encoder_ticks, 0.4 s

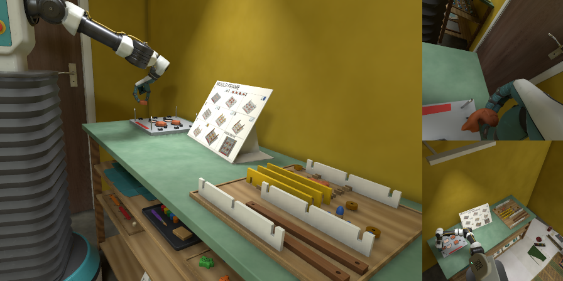R joints 7 64 81 100 -84 -79, 383 -498 911, 0 1 -100, 35 94 1, 24, tips 15 26 124, 24 64 125, 7 66 125, -11 43 56, -22 42 51. Torso joints 395. Base. Camera -1192 -468 1126, 93 -26 -27, -25 -97 5
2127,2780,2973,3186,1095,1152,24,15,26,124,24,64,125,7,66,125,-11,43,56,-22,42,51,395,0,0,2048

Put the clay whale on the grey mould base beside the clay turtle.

2204,2720,2831,3104,914,899,9,16,42,120,23,56,123,6,59,122,-10,43,56,-21,41,52,395,0,0,2048
